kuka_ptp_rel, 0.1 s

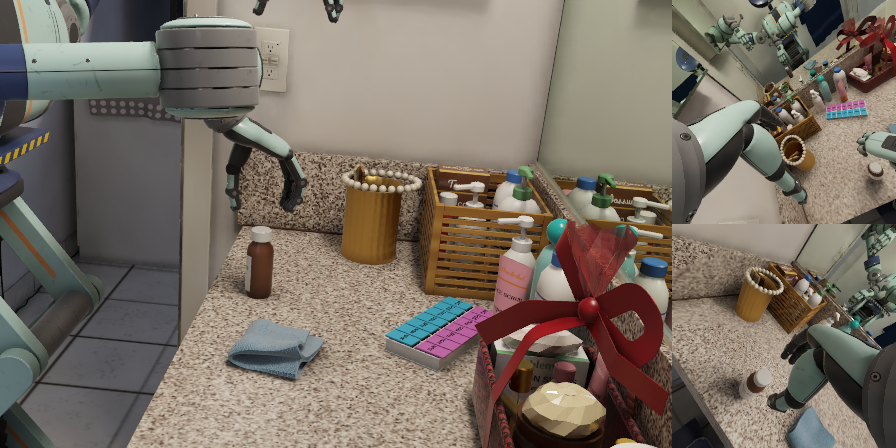R joints 97 -3 -97 108 -124 81 -87, 407 178 159, 0 0 -100, 92 39 0, 60, tips 15 9 124, 22 84 125, 4 84 125, -13 85 121. L joints 3 118 31 120 106 -73 42, 426 330 427, 0 0 -100, -100 0 0, 96, tips 15 12 123, 21 -106 124, 4 -106 125, -13 -107 122. Torso joints 362. Camera 553 -935 514, -3 95 -32, 100 6 8

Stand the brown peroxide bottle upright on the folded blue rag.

R: PTP_REL {A1 -1.31, A2 -0.27, A3 0.27, A4 -0.18, A5 -1.07, A6 0.72, A7 -0.25}
R: GRIP(60.5)
L: PTP_REL {A1 0.05, A2 -0.47, A3 -0.38, A4 0.64, A5 -0.61, A6 0.22, A7 0.36}
SET_torso({t1 4.5})
